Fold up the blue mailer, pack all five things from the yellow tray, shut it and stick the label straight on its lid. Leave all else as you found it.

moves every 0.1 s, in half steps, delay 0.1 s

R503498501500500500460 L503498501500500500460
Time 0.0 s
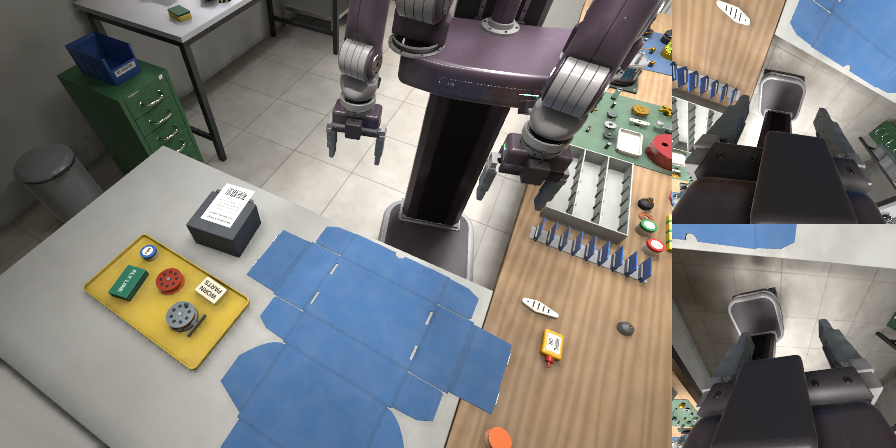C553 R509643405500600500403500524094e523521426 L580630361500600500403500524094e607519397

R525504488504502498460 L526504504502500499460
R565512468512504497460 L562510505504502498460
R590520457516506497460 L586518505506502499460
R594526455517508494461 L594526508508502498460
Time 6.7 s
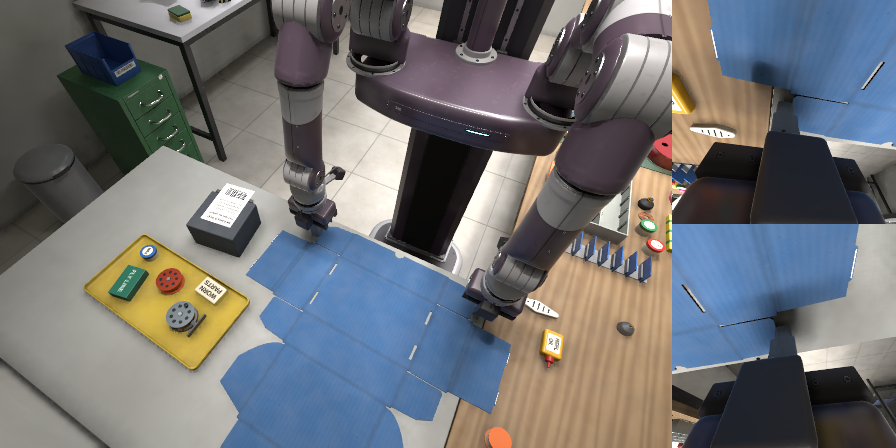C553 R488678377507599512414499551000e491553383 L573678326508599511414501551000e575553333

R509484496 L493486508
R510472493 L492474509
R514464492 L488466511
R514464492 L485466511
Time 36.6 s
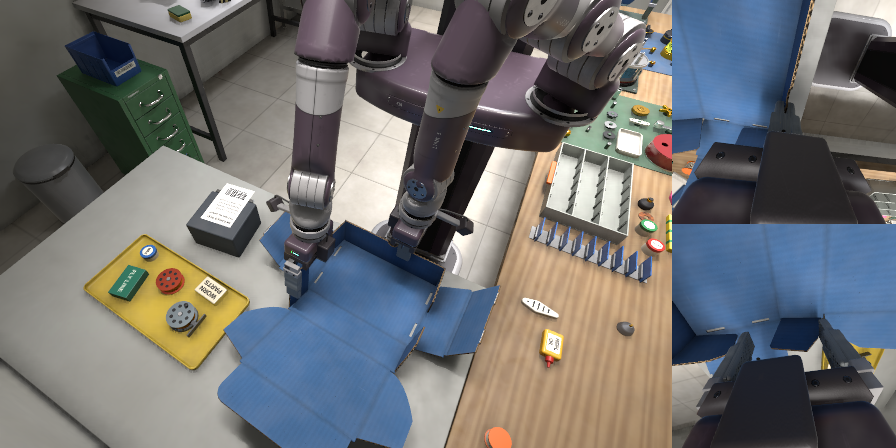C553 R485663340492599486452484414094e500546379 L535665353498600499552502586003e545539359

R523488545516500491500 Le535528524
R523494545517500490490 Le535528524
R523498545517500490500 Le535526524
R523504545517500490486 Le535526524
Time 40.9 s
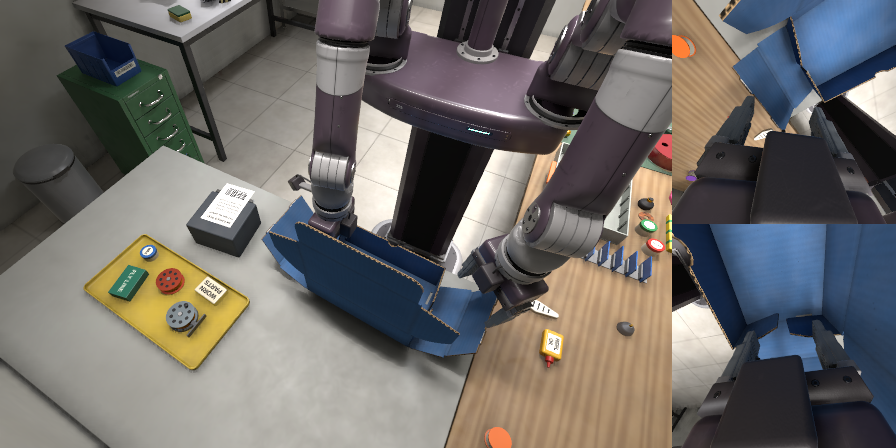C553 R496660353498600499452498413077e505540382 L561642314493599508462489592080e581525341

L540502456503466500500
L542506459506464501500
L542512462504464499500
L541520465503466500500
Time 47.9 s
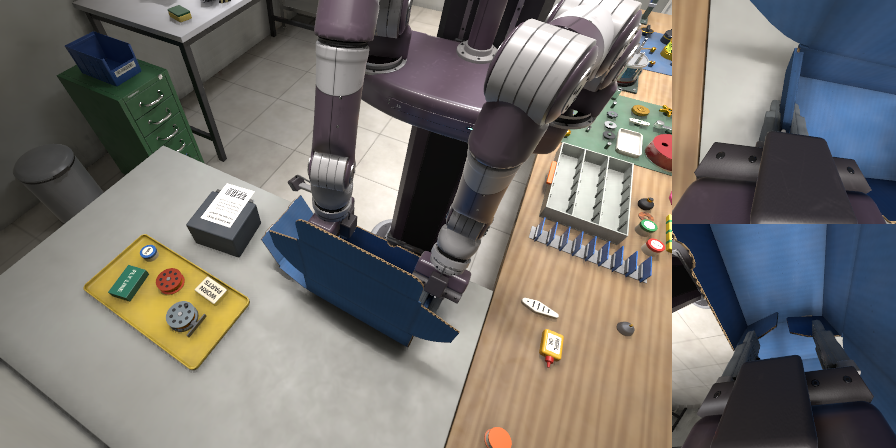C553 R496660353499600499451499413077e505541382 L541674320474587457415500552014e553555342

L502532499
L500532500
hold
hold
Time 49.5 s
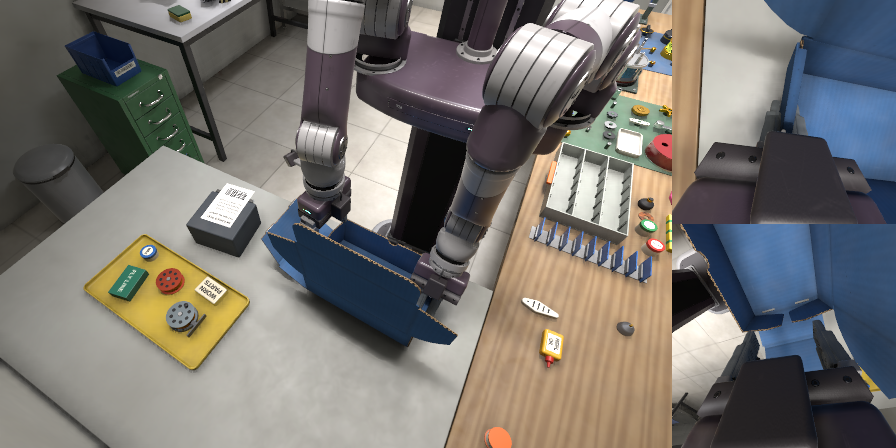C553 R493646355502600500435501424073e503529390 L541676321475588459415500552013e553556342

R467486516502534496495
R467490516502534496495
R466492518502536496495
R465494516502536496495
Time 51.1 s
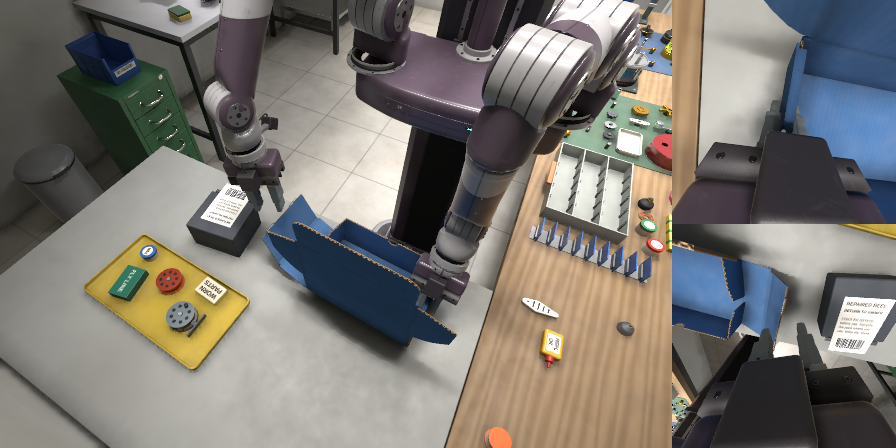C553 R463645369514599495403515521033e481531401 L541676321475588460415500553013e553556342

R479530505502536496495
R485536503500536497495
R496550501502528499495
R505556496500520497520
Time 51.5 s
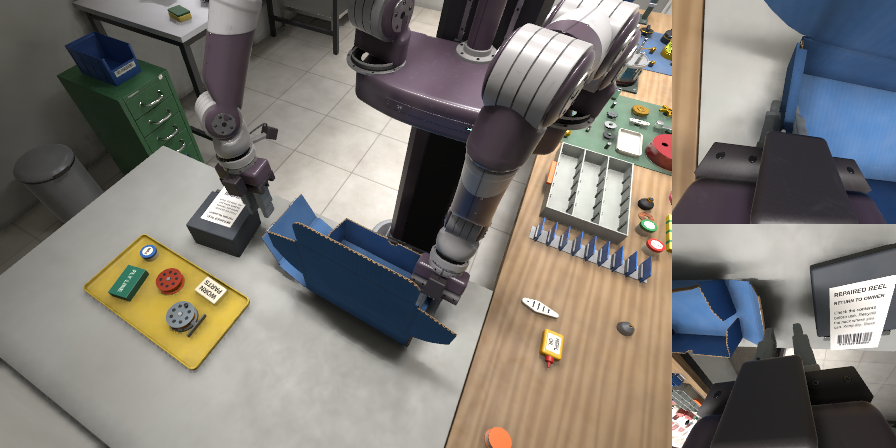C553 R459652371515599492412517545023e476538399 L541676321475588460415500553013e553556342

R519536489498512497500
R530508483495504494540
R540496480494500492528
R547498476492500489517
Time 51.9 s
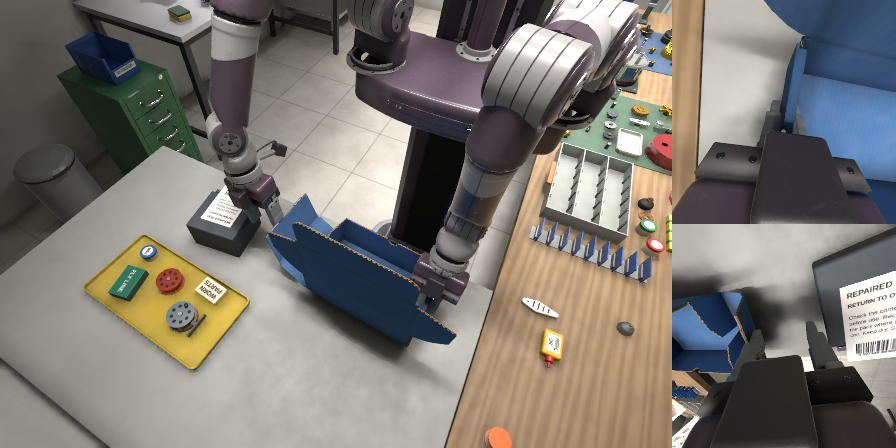C553 R463658368519598489417521551074e477541397 L541675321475588459415500553013e553556342

R556508471492500486500
R562512462490500483500
R572514457486498478500
R579512452484498475496
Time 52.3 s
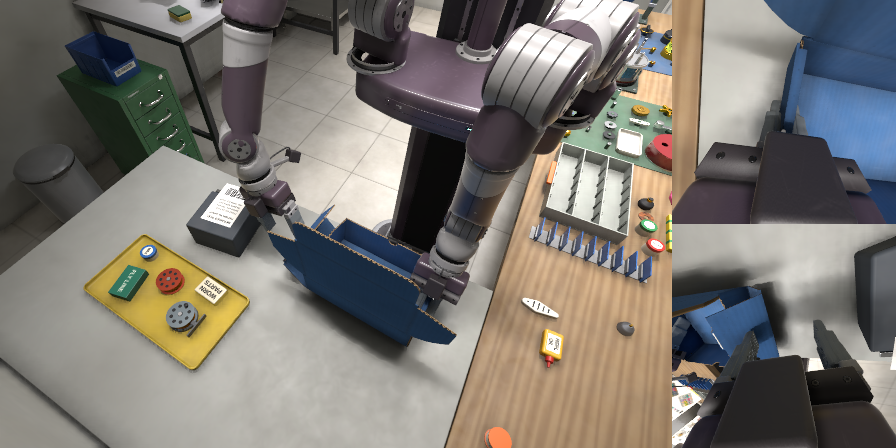C553 R475660361529594483420534550080e480545394 L541675321475588459415500553013e553556342

R576506454490500483500
R568502460496500495495
R558498467504498505500
R548496474505498511495
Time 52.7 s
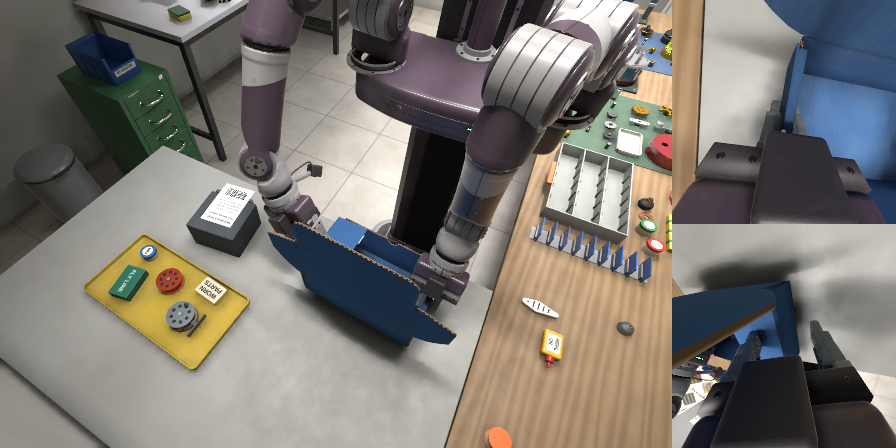C553 R490661352537590477423543547071e487546389 L541675321475588459415500553013e553556342

R528504484505502521500
R511516495504504532495
R500526497497506537500
R496530498493506538495
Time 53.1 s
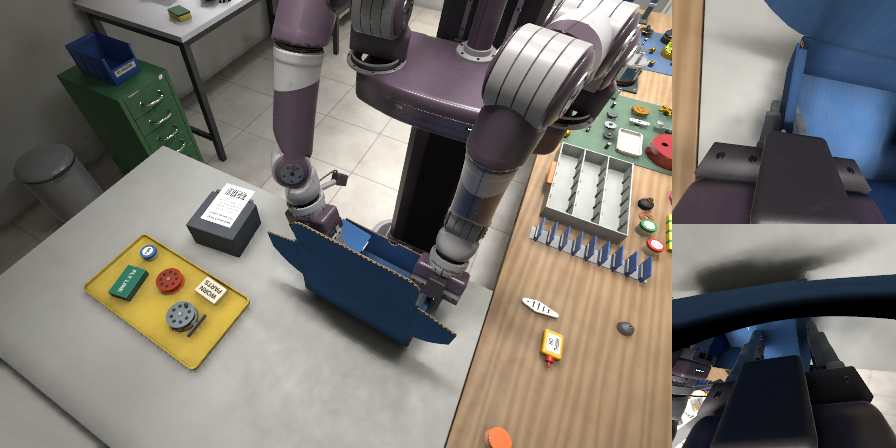C553 R495662349523595480419530550061e494544386 L541675321475588459415500553013e553556342

R495528504490506540500
R493526508488504541495
R492524509487502539500
R489522508484502536495e545546551 Le495522496
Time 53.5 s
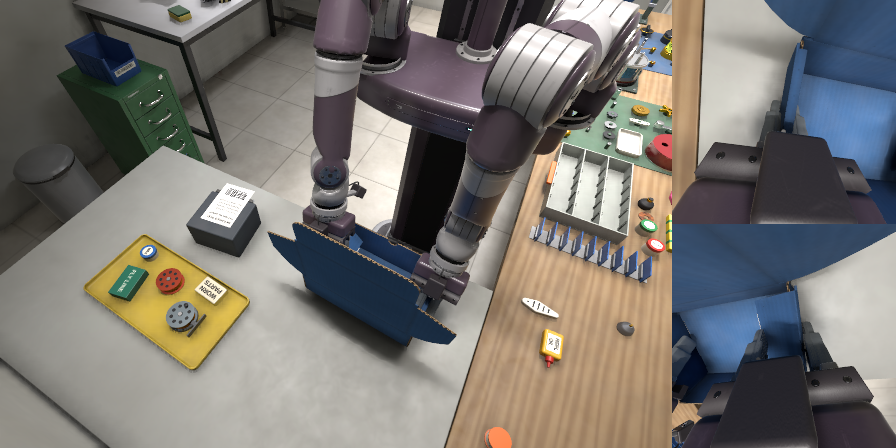C553 R494669350491595472415508552052e509552395 L541675321475588460415500553013e553556342

R484518509484502529500e524530519
R490514503482500516495e505516494
R496510501485500506500e500510490
R497508502490500503495e498510497 L502514496
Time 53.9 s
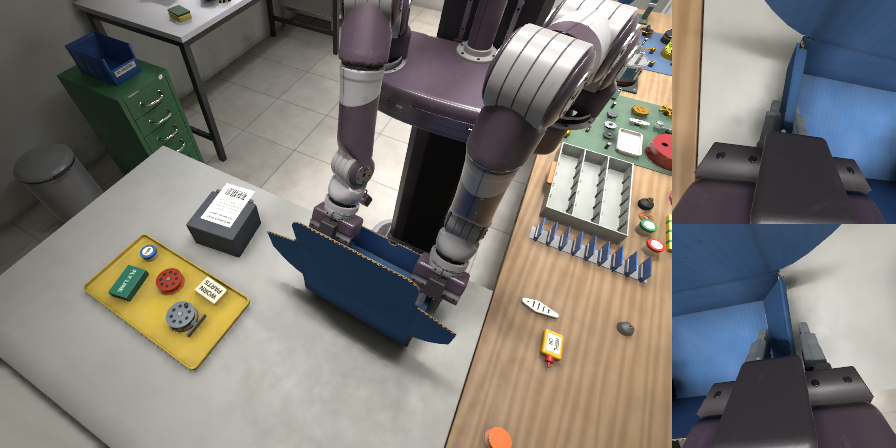C553 R492672351475588460415500552042e512556397 L541675321475588460415500553013e553556341

R495506504e496506495 Le499522498
R492504506501500502495e495502494
R492504506e494502492
R492500506501500502495e493498490 Le496522498
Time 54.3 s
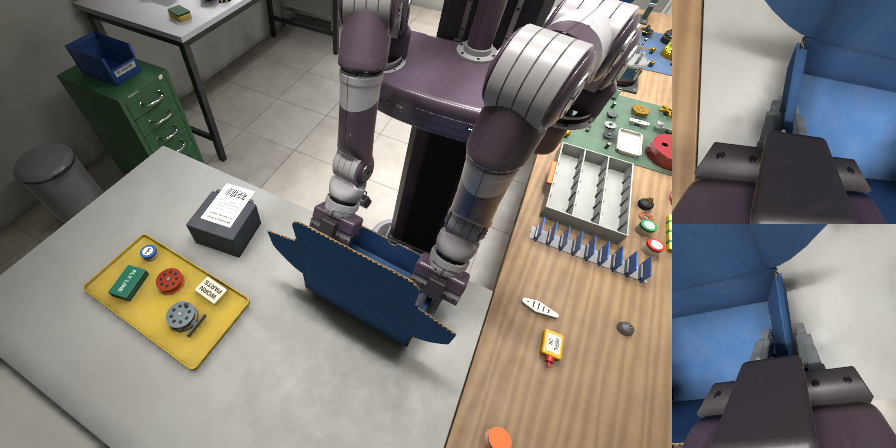C553 R492673351475587457415501552034e511557397 L541675321475588460415500553013e553556342

R494500505e494498495
R494500505500500500495e497502500
R495500504e496498501
R495500504501500502495
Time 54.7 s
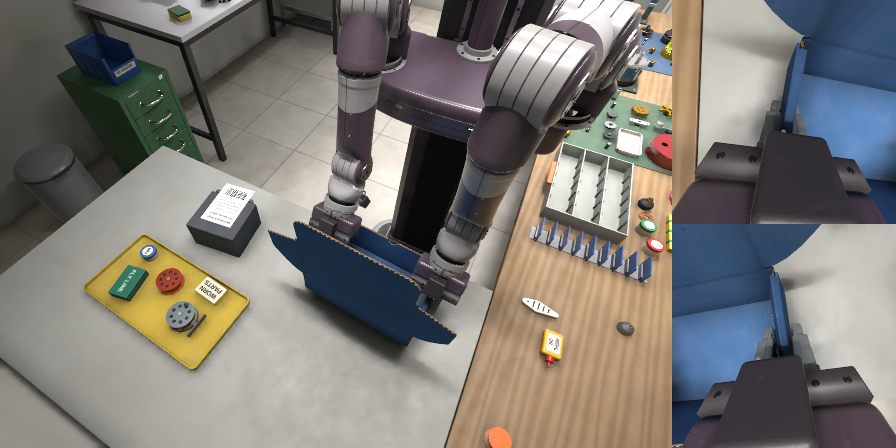C553 R491673352475587457415501552026e510557396 L541676321474588460415499553013e553556342

hold
R495498504501500502495
L502514496494498502500
R495500504501500502494
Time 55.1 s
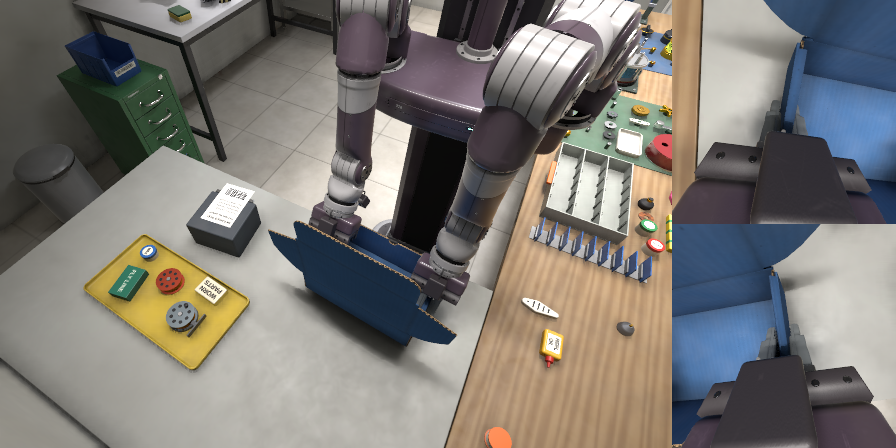C553 R491673352475587457414501552019e510557396 L541676321474588460415499553013e553556342

hold
R497500502501500502494
R498498501
R498498501500500500494
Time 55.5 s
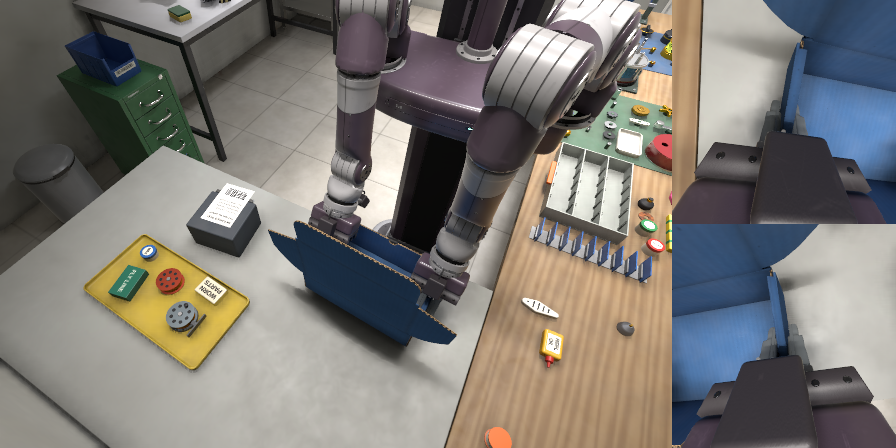C553 R491673352474587457415500552015e511557395 L541675321474588460415500553013e553556342

hold
hold
hold
R500500500500498500504
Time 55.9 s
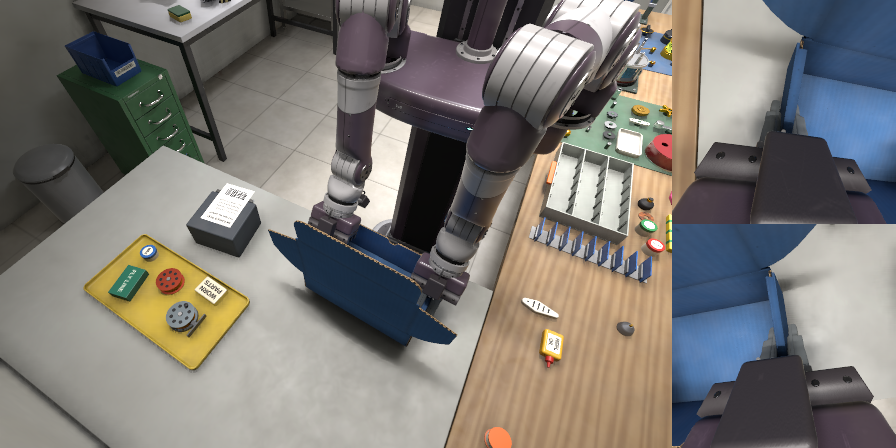C553 R491673352474587457415500552014e510557396 L541675321474588460415500553013e553556342

R500502500500498500507
R501506502
R501512502e496508491
R501516502e497510485
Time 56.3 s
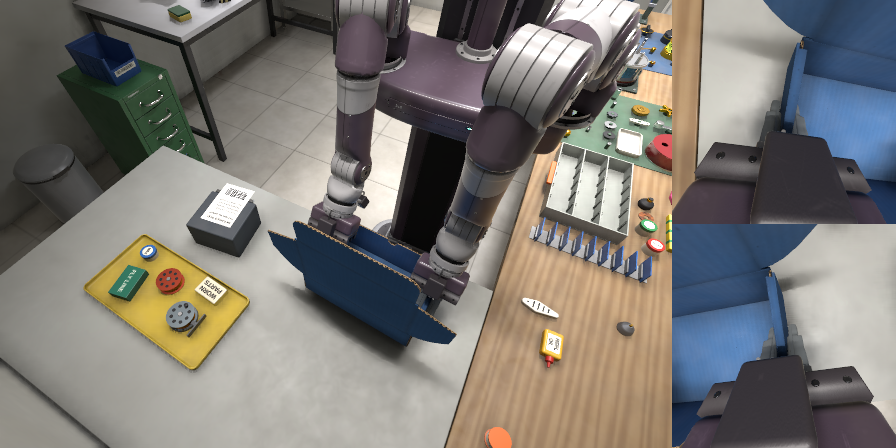C553 R490674352474586457415501552014e510557395 L541675321475588460415500553013e553556342

R501522502e497516485
R501526502e496520488
R501528502e496522488
R501530502500498500500e495526486
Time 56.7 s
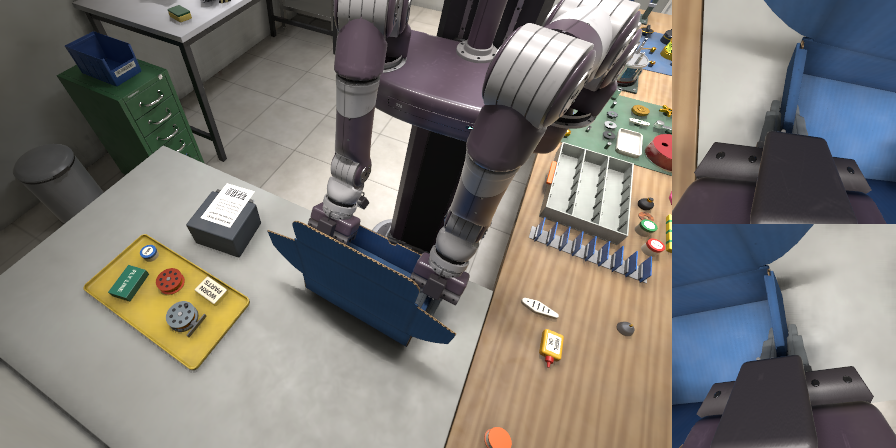C553 R490675352474587458415500553014e509558392 L541675321475588460415500553013e553556342

R501530502e497526490
Re498524494
hold
hold
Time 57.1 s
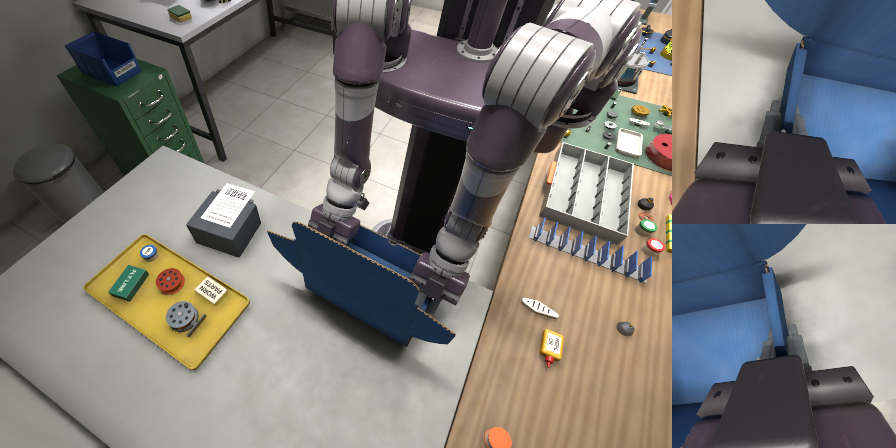C553 R491675352475588459415500553014e509558391 L541675321475588460415500553013e553556342

R499512498497498502490 L502506496494498502490
R500500497495498504520 L500498497494498502520
R500492497 L500490497
R499482498 L500482497
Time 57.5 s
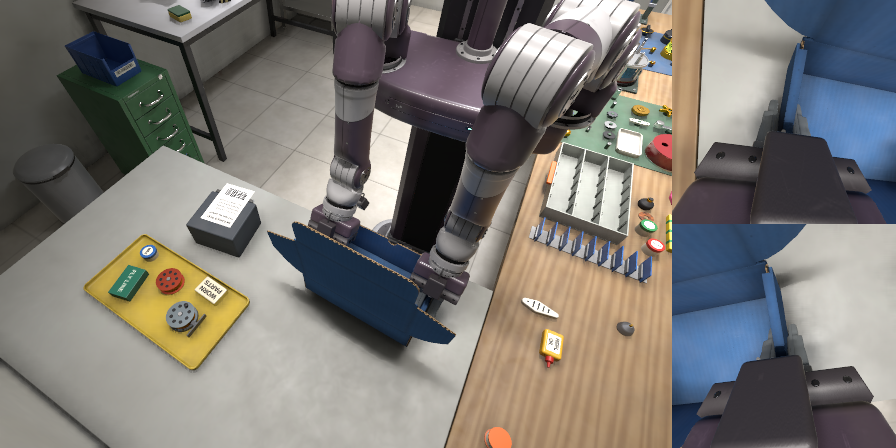C553 R491675352475588459415500552034e509557392 L541675320475588459415500553033e553555342

R498454501 L502456499
R500426503497500500500 L503424500498500501509
R502418506494500492500 L512404506498500501500
R500422510495500486500 L525398511496498501500
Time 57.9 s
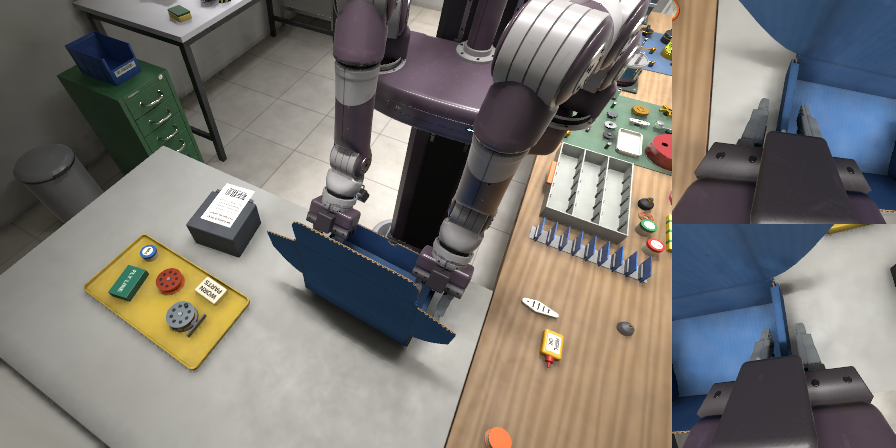C553 R490664352475587457415502552034e510545398 L541663320474587458415500553042e557541346

R486432515501500487500 L549410513496496501500
R473440520508498491540 L573426511
R462450523516498495540e478450521 L592446510498496501500e582450504
R455456526523496498540 L603462511
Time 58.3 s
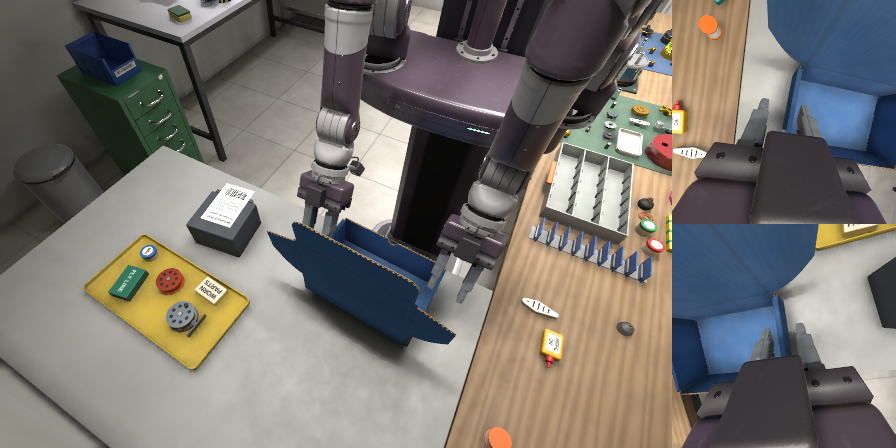C553 R487650356483589459415507551061e507534406 L552645323473585455414500551042e570526349

R450462527525496497521 L609470514496496501500
R443464527526496495500 L612470517
R438472523526496495500 L613470519497496500500
R439478518527496493500 L613470519497496500500
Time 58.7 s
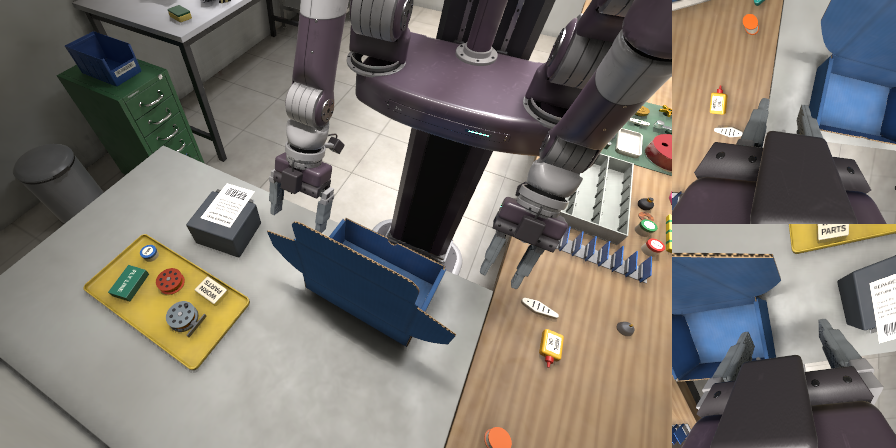C553 R476642360487596475413501549094e501528407 L575638326473584453413500549042e592520348

R442482508526498491500 L611472515497496500500
R442484503525498489500 L607472513497496500500
R443486500525498487500 L605470512498496501500
R447488502522498486500 L601472513
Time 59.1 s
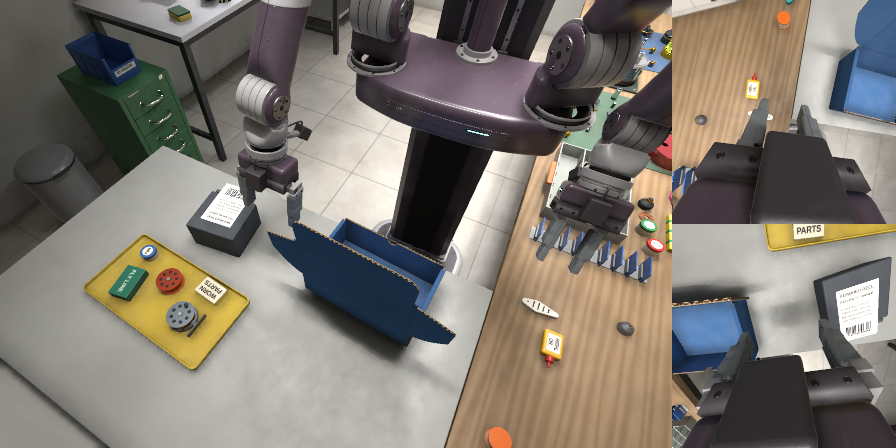C553 R464638361495600492412499547094e493530403 L598632329473582450412500547042e617515358

R467494502512498493500 L567482510499498498500
R488498501504500499500 L528494507
hold
hold
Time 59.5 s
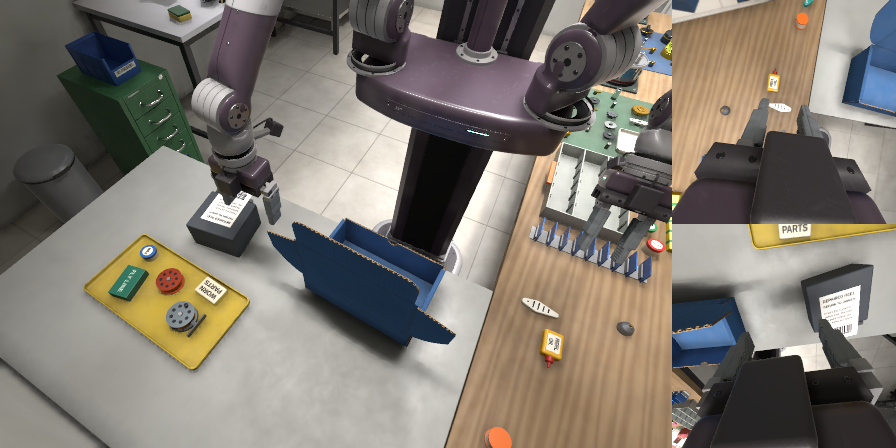C553 R458637361500600501411500546094e489532401 L609629330473582449412500547042e623513363

hold
hold
R500500503 L502498503
R498500501 L505498504
hold
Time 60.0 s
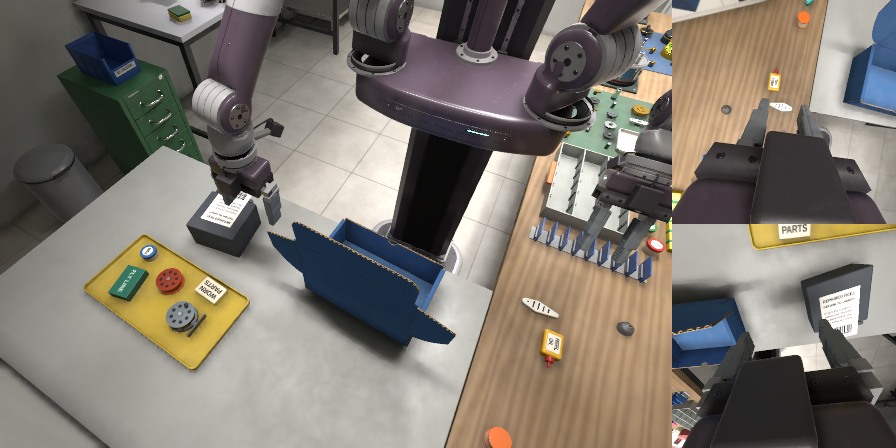C553 R458637361500600501411499546094e489532400 L609629330473582449411500546042e623512364

L502500503
hold
Re491486487 Le475502541
hold
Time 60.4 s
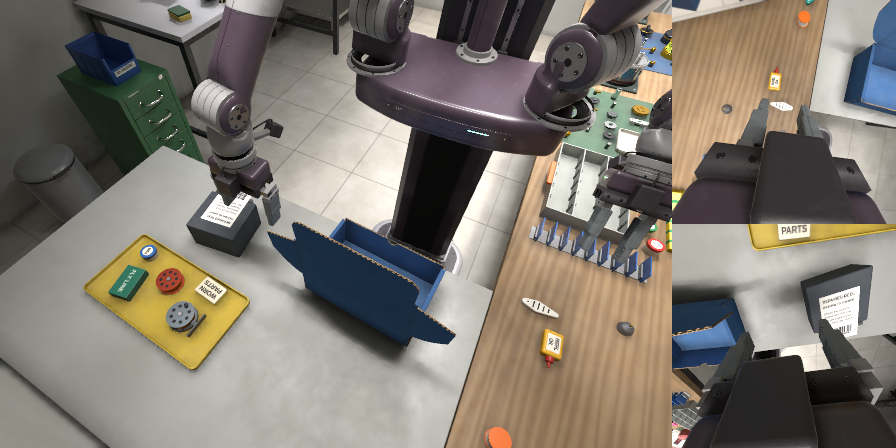C553 R458637361500600501411499546094e488531399 L609629331473582449411500546042e623513364

hold
B501498500
B504491499
B510479498
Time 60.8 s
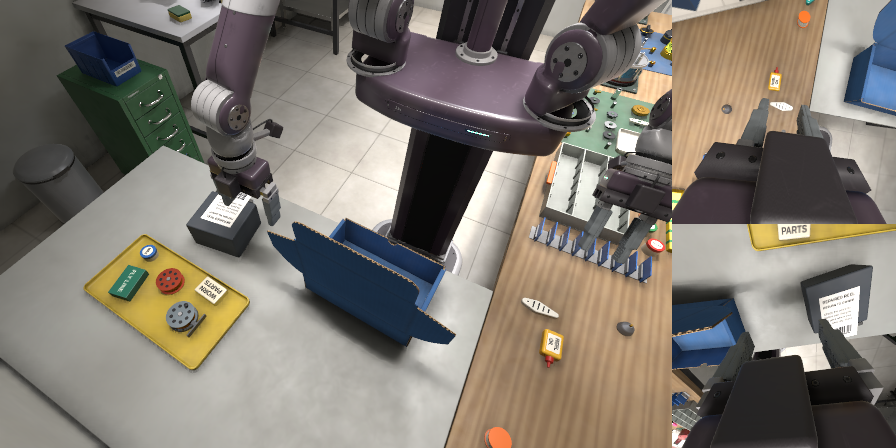C553 R457637361500600501411499546094e486530399 L609629331473582449411500546042e622513364

B516466497
B521456497
B525449496
B526446495
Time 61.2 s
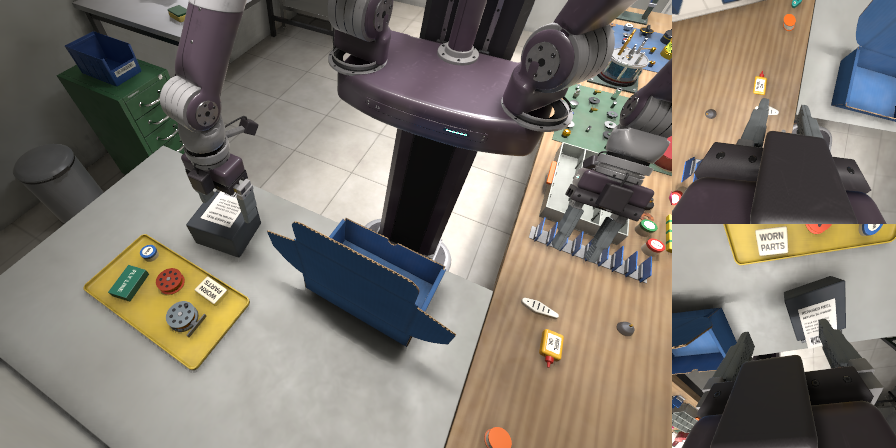C553 R439637363500600501412499547094e466530401 L591629331473582449412500547042e601512364

B525447495
B523452496
B520460497
B514471498
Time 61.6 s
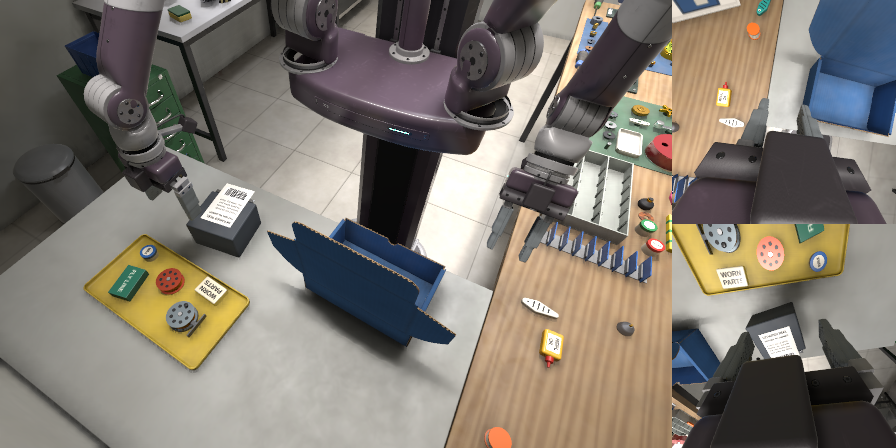C553 R414638365500600501412500548094e443530403 L565629332473582450412501548042e578513364

B508483499
hold
hold
hold
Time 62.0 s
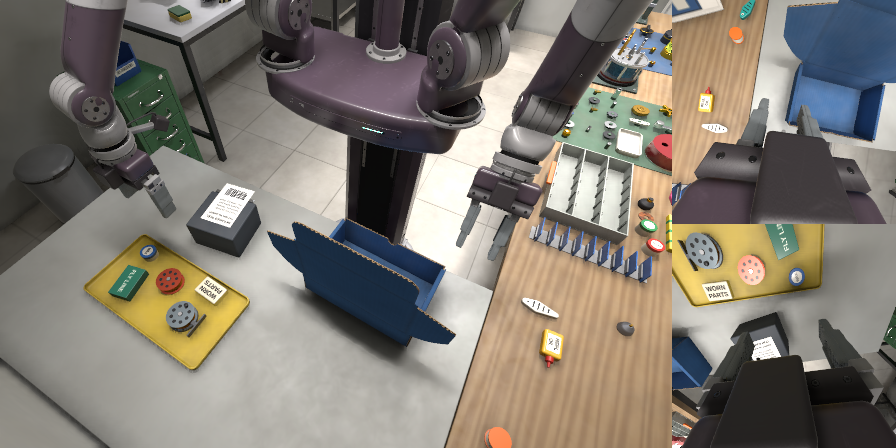C553 R407637366500600501413500549094e439530403 L558629332472582450413500549042e573513365

L498498501
hold
hold
hold
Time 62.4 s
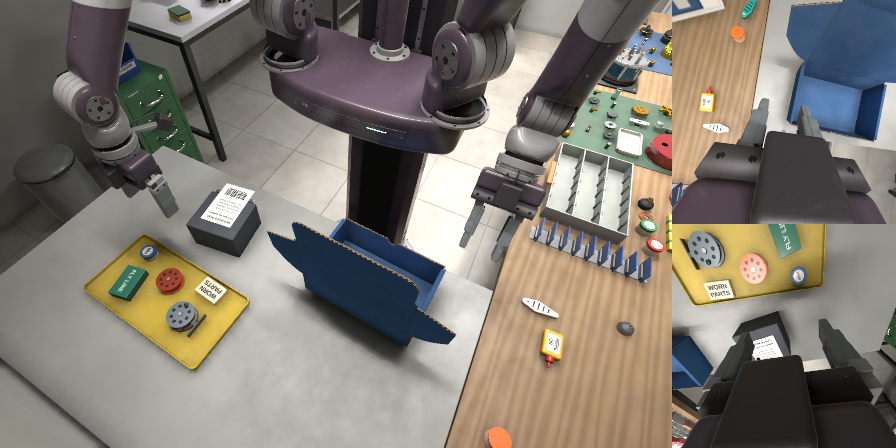C553 R407637366500600501413500549094e438530403 L558629332472582450413500549042e573512365

hold
R526520475500502500484
R548544445500504500500
R559554432500504500500
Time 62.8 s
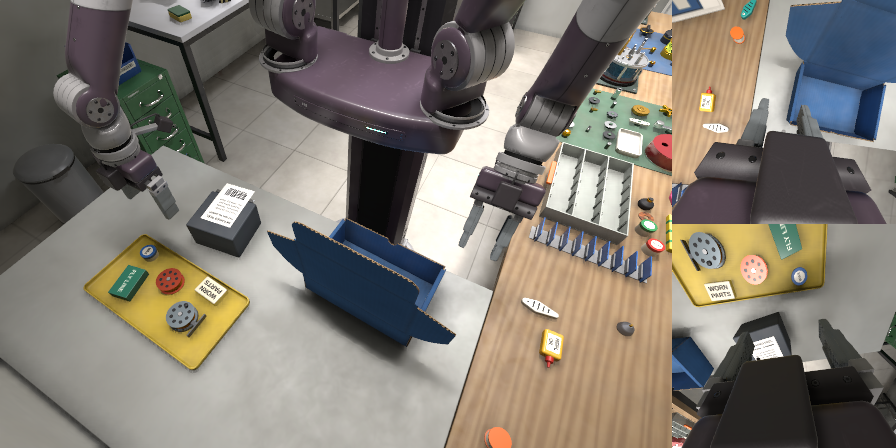C553 R409639364500600501413500549082e439532401 L558629332472582450413500549042e573512365

R559556432497504500500
R560554433497506500500
R560550433
R560550433497504500500
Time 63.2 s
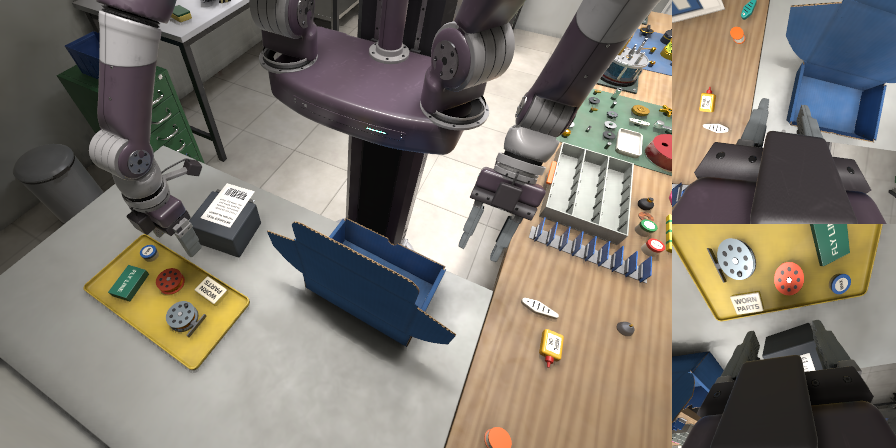C553 R423653348500600501415499553078e445544387 L558629332472582450413500549042e573512365

R555550437497506500500
R535530460
R515510486
hold
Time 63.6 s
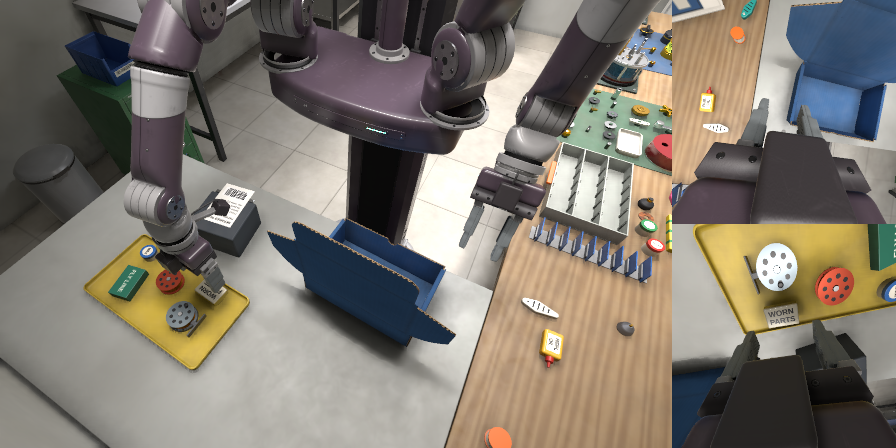C553 R432661337500600501417499555078e449552380 L558629331472582450413500549042e573512365

hold
hold
hold
R498498501
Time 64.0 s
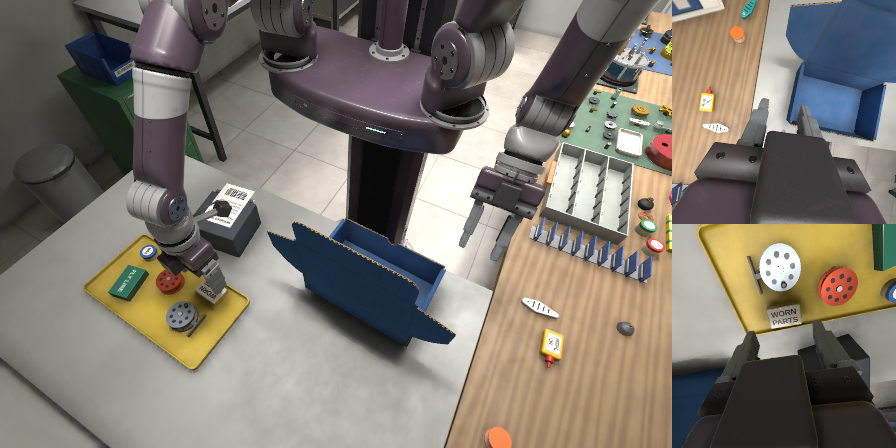C553 R433661337500600500417500555078e449552381 L558629332472582450413500549042e573512365

hold
hold
hold
R500534503500498500500
R501566504500496500500
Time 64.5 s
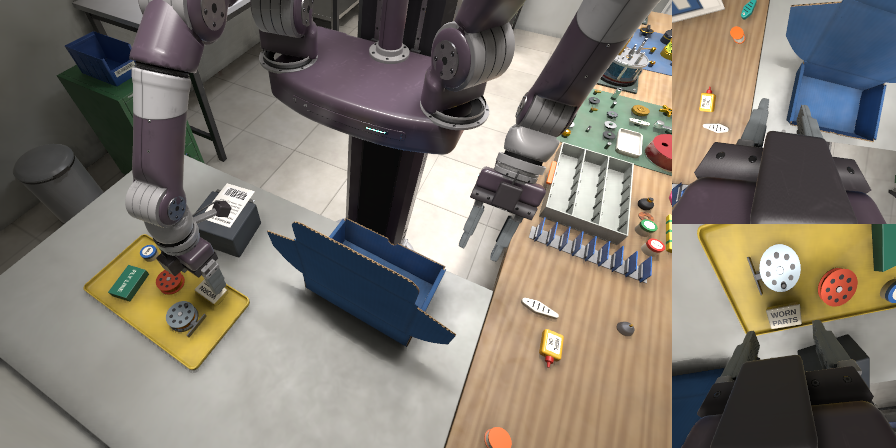C553 R432661337500600500416500555078e449554380 L558629332472582450413500549042e573512365

R500566503
R498548501
R500532503
R501522504
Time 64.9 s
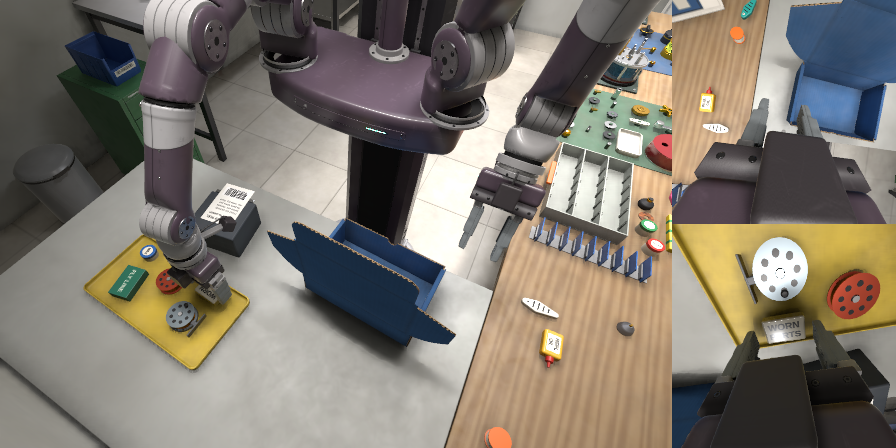C553 R432674337500600501416500554078e448563377 L558629332472582450413500549042e573512365

R501510502
hold
R498498501
R500498503500500500460
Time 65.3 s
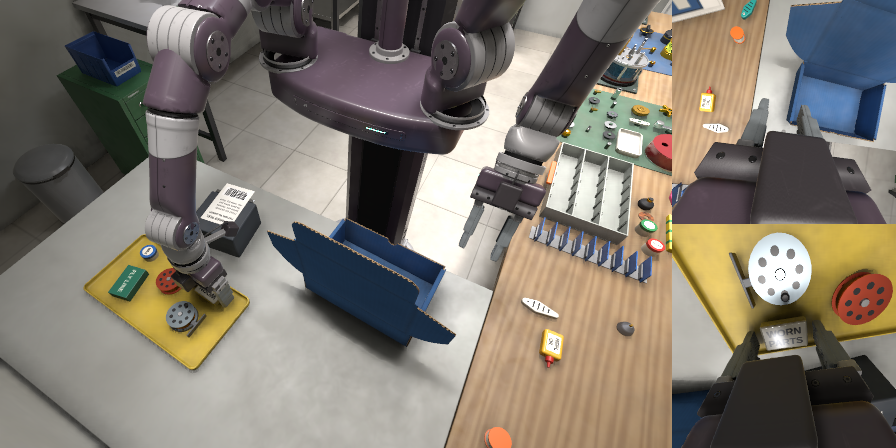C553 R432677337500600500416500554078e448565377 L558629332472582450413500549042e573512365

R500498503500500500460
R501498502500500500460
R500498503500500500490
R498498501500500500490
R498498501499500498490
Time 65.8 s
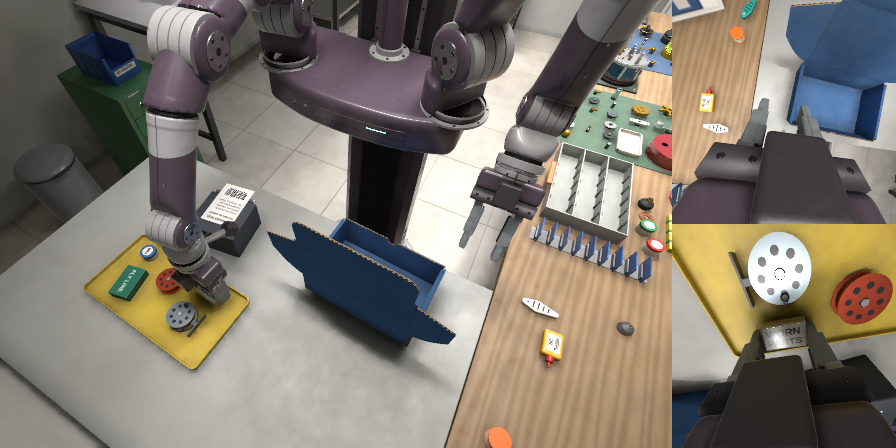C553 R432677337500600501416500554059e448565377 L558629332472582450413500549042e573512365

hold
hold
hold
hold
R500452503
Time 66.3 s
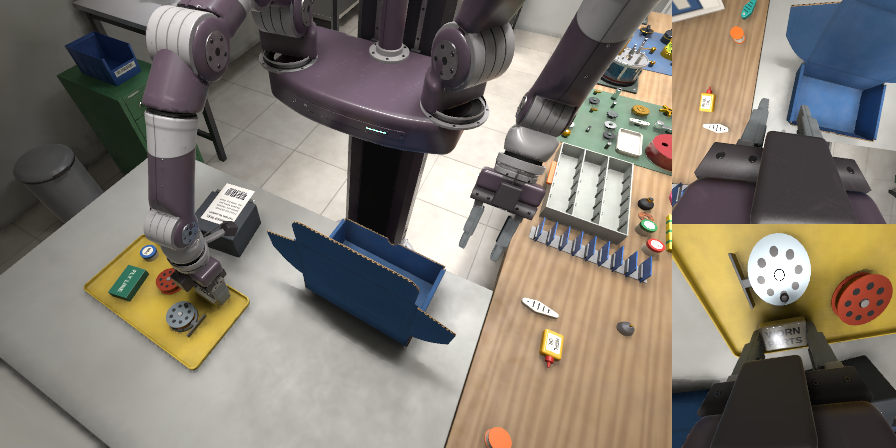C553 R432677337501600500416500554059e447565377 L558629332472582450413500549042e573512365

R501408504
R511394517
R523408536
R544438560
